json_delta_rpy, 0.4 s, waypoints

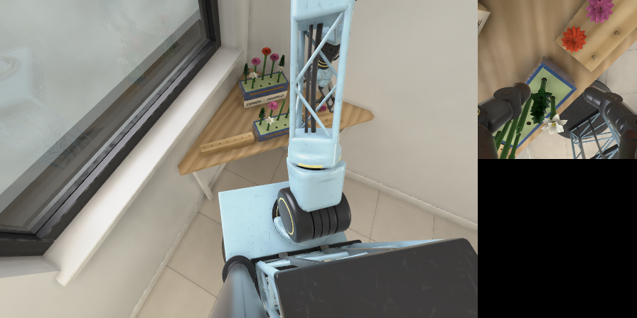R 610 -254 958, -2 -2 -100, -70 -71 3, 65, tips 0 -45 176, 30 120 161, 0 43 178, -30 125 157. Camera 1 193 1667, 42 -7 -90, -16 -99 0

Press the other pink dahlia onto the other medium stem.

{"arm": {"position": {"x": 13.6, "y": -90.5, "z": -45.6}, "rotation": {"roll": -0.3, "pitch": -0.4, "yaw": -0.1}, "thumb": {"thumb_x": 0.0, "thumb_y": -0.4, "thumb_z": 0.0}, "index": {"index_x": 0.0, "index_y": 2.0, "index_z": -2.2}, "middle": {"middle_x": 0.0, "middle_y": 0.1, "middle_z": 0.1}, "ring": {"ring_x": 0.0, "ring_y": 0.1, "ring_z": -0.1}}}
